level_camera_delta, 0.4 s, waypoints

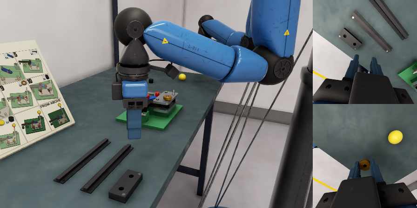R 243 292 1241, 0 100 0, -54 0 84, 28. L -45 264 499, -1 100 0, -17 0 99, 32. Base. Camera 379, 1 37 93, 100 -3 0

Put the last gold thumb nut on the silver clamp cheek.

R470487430500451500494 L500500500500500500500 B500500500
